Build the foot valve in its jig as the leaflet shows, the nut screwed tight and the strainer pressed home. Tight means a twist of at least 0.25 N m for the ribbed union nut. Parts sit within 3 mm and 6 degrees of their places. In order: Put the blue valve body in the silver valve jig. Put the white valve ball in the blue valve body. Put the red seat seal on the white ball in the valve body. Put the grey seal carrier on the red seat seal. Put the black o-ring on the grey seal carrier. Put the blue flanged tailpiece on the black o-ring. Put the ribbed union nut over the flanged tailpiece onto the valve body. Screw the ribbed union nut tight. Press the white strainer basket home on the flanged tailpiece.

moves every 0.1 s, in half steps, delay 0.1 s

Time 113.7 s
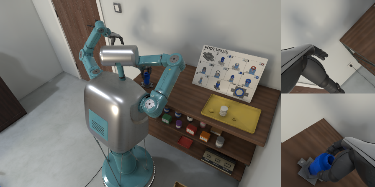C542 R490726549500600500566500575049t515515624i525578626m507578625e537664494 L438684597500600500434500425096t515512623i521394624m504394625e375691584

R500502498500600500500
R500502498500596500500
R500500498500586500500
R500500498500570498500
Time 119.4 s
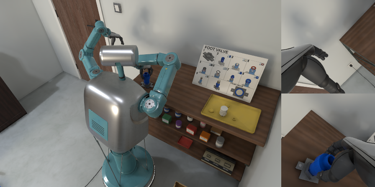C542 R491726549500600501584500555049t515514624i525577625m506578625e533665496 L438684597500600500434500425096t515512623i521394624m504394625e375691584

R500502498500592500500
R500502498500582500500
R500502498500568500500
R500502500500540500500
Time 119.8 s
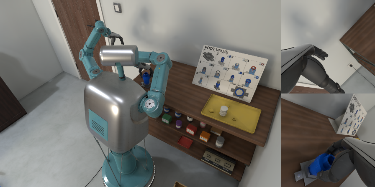C542 R491726548500600500599500489049t515514624i525577625m506578625e519669504 L438684597500600500434500425096t515512623i521394624m504394625e375691584

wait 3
Rt502523496i498489498m500488497
Rt499500500i500499500m500499500
Rt500499500i500501500m500501500
Rt500499500i500502500m500502500
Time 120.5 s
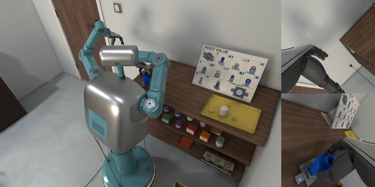C542 R491726549500600500599500483052t515512625i525578625m506578625e518669505 L438684597500600500434500425096t515512623i521394624m504394625e375691584

Rt500499500i500502500m500502500
R500500498t500498500i500503500m500502500
Rt500493500i499508500m500508500
Rt500495500m500507500
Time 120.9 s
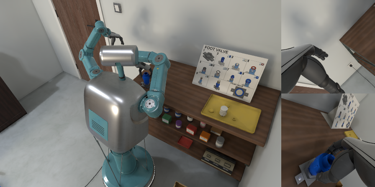C542 R491726548500600500599500483057t515510625i526581625m506581625e518669504 L438684597500600500434500425096t515512623i521394624m504394625e375691584

Rt500497500i499504500m500504500
Rt500501500
R500500502500486500500
R500502502500460500500
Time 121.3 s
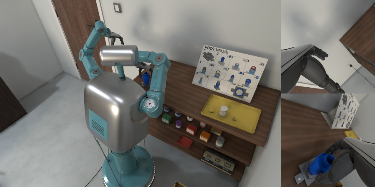C542 R491726548500600500599500483066t515506625i524587625m506587625e518669504 L438684597500600500434500425096t515512623i521394624m504394625e375691584

R500500500500434500500
R500498500500416500500
R500498502500408500500
R500500502500404500500
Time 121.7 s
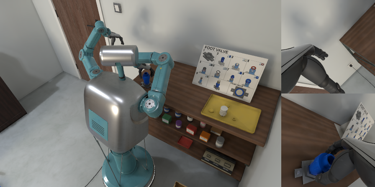C542 R491726548500600500597500526065t515507625i524587625m506587625e525666501 L438684597500600500434500425096t515512623i521394624m504394625e375691584

R500500500500404500500
R500500500500404500500
R498500500500404500500
R498500500498404502500
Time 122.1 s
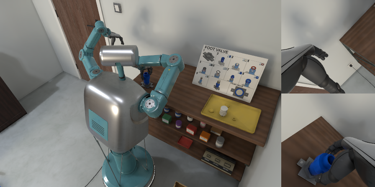C542 R491726549501600500557499582065t515507625i524587625m506587625e540667493 L438684597500600500434500425096t515512623i521394624m504394625e375691584

R500500500498404502500
R502500500500404500500
R500500500500412500500
R500500500500424502500
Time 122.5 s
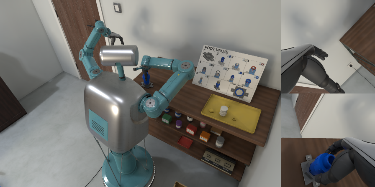C542 R490726548501600500490500599065t515507625i524587625m506587625e554674484 L438684597500600500434500425096t515512623i521394624m504394625e375691584

R500500502500444502500
R500500502
hold
R500500500500500500500
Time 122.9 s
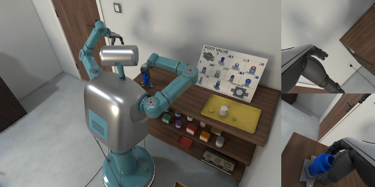C542 R490726548500600501452499587065t515507625i524587625m506587625e558680481 L438684597500600500434500425096t515512623i521394624m504394625e375691584

hold
hold
Rt500505500i499495500m500494500
Rt500511500i499489500m500489500
Rt500511500i500488500m500488500
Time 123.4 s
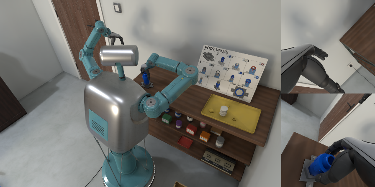C542 R490726548500600501452499587060t515509625i524584626m506584625e558680481 L438684597500600500434500425096t515512623i521394624m504394625e375691584

Rt500505500i500488500m500488500
Rt501507499i500498499m500497499
Rt502524496i499492498m500491497
R500502498t503540489i498485496m499485494
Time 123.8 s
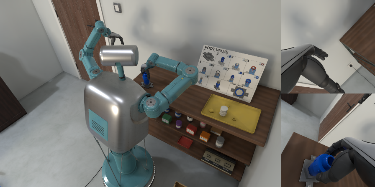C542 R490726549500600501452499587052t515511625i524578625m506578626e558680481 L438684597500600500434500425096t515512623i521394624m504394625e375691584

Rt503542487i498481496m499481493
R500500500498514500500t504543487i498478496m499478493
R500500500498540500500i498478495
R500500500500566500500e478458511
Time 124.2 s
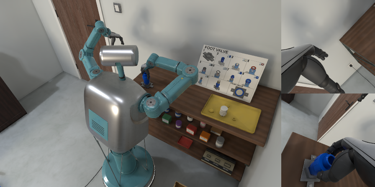C542 R490726548500600500463500593049t515514624i524578625m506578625e558678481 L438684597500600500434500425096t515512623i521394624m504394625e375691584

R500500500500586500500m500478493
R500500500500596500500
R500500500500600500500
R500500500500600498500
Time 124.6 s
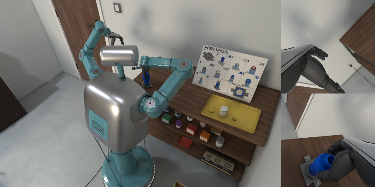C542 R490726549499600500528500596049t515514624i525577625m506578625e547669488 L438684597500600500434500425096t515512623i521394624m504394625e376691584

R502500500500600498500
R502500498500600500500
R502500498500600500500
R500502498500600500500e420498539
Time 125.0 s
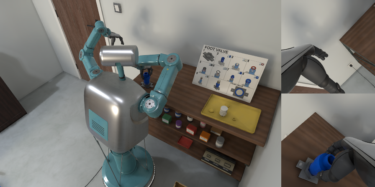C542 R491726549499600501580500561049t515514625i525577625m506578625e535666496 L438684597500600500434500425096t515512623i521394624m504394625e376691584

R500502498500600498500
R500502498500592498500
R500500500500580500500
R502500500500556500500
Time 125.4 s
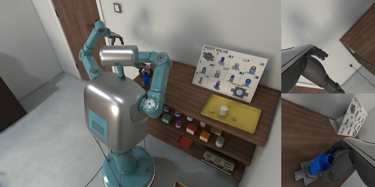C542 R491726548500600500599500489049t515514625i525577625m506578625e519668504 L438684597500600500434500425096t515512623i521394624m504394625e375691584

R500500500500526500500
hold
hold
hold
Rt502523496i498489498m500489497
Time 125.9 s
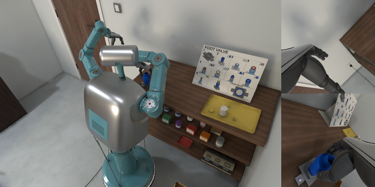C542 R491726549500600500597500477049t515514625i525577625m506578625e517669505 L438684597500600500434500425096t515512623i521394624m504394625e375691584

Rt499500500i500499500m500499500
Rt500499500i500501500m500501500
Rt500499500i500502500m500502500
Rt500499500i500502500m500502500
Rt500498500i500503500m500502500
Rt500493499i500508500m500508500
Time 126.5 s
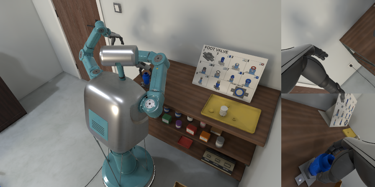C542 R491726549500600500597500478055t515511625i525580625m506580625e517669505 L438684597500600500434500425096t515512623i521394624m504394625e375691584

Rt500495500i499507500m500507500
Rt500497500i499504500m500504500
Rt500501500
R502500500500486500500
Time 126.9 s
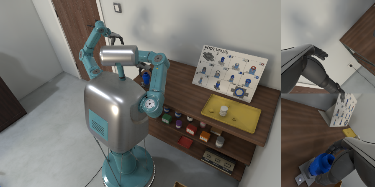C542 R491726548500600500597500478067t515505624i524587625m506587625e517669505 L438684597500600500434500425096t515512623i521394624m504394625e375691584

R502502500500460500500
R502500502500434500500
R500500500500418500500
R498500500500410500500
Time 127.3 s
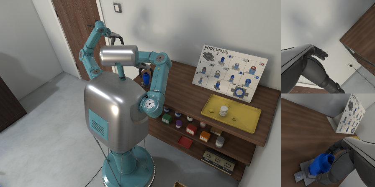C542 R491726549500600500600500504065t515507624i524587625m506587625e521667503 L438684597500600500434500425096t515512623i521394624m504394625e375691584

R498500500500406500500
R500498502500406500500
R500500502500408502500
R498500500500408502500
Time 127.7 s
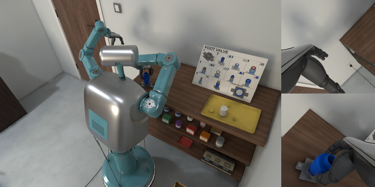C542 R491726549501600500575499566065t515507624i524587625m506587625e534665496 L438684597500600500434500425096t515512623i521394624m504394625e375691584

R498500500500408500500
R500500500500406500500
R500500500498406500500
R500500500498414500500
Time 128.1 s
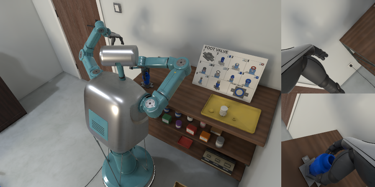C542 R490726549500600500517500599065t515507624i524587625m506587625e549670487 L438684597500600500434500425096t515512623i521394624m504394625e375691584

R500500500500424502500
R500500502500446502500
R500500502500474500500
R500500500500492500500
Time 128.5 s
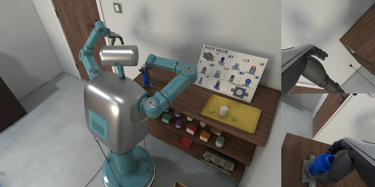C542 R490726549500600500462500592065t515507624i524587625m506587625e557678481 L438684597500600500434500425096t515512623i521394624m504394625e375691584

hold
hold
Rt500506500i500494500m500494500
Rt500512500i500488500m500489500
